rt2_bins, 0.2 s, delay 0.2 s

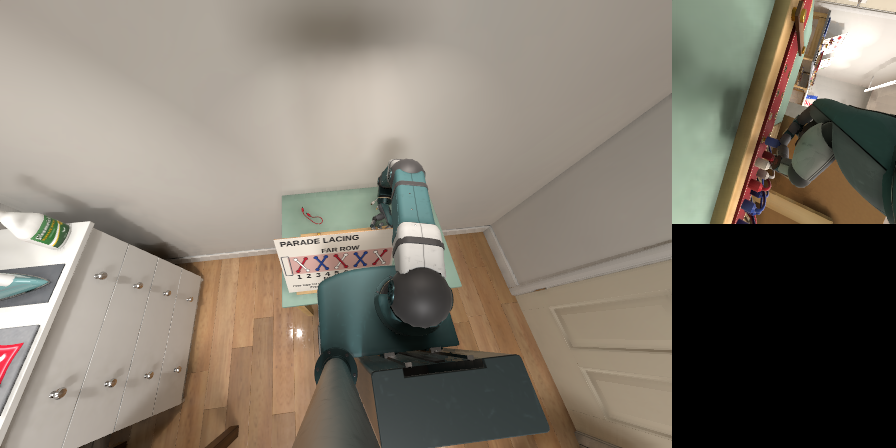R 399 -46 48, -51 69 -52, -81 -59 0, 0, tips 16 36 106, 20 49 107, 6 45 63. Base. Head -6 63. Camera 2 167 965, 45 -4 -89, -10 -100 0

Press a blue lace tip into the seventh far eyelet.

0 128 129 126 128 128 128 254 128 128 128 128 128 128 128 128 128 128 128 128 128 128
